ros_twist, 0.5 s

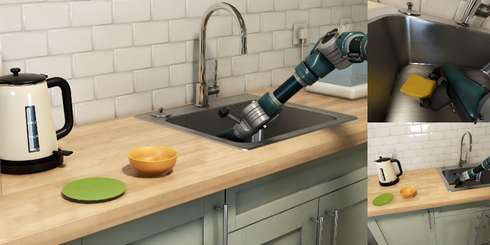R 490 -628 774, 37 17 -91, 41 -91 0, 46, tips 18 15 125, 21 76 126, 2 76 124, -10 41 66, -22 39 60. Camera 459 1236 1397, 7 -97 -25, -100 -7 0

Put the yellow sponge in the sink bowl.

twist: {linear: {x: 0.000, y: 0.000, z: 0.000}, angular: {x: 0.00, y: 0.00, z: 0.00}}
gripper: {position: 0.089}
thumb: {thumb_x: -0.010, thumb_y: -0.053, thumb_z: -0.002}
index: {index_x: 0.009, index_y: 0.058, index_z: -0.004}
middle: {middle_x: 0.015, middle_y: 0.054, middle_z: 0.000}
ring: {ring_x: 0.000, ring_y: 0.000, ring_z: 0.000}
little: {little_x: 0.000, little_y: 0.000, little_z: 0.000}
